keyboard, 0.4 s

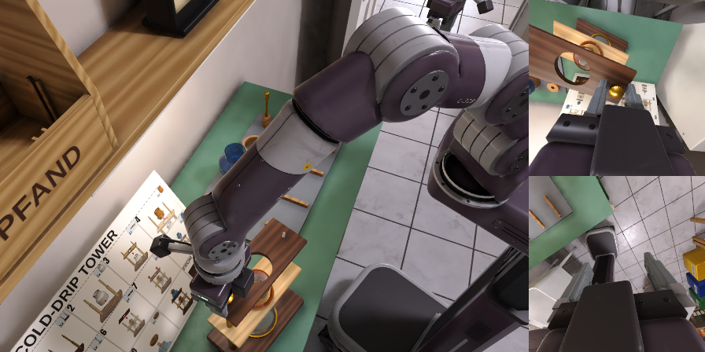R 447 625 937, 0 100 0, 67 0 74, 94. L -54 659 262, 0 100 0, -44 0 -90, 35. Base. Camera 959, 1 79 61, 100 -1 0

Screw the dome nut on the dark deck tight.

L> a1 w1 q30
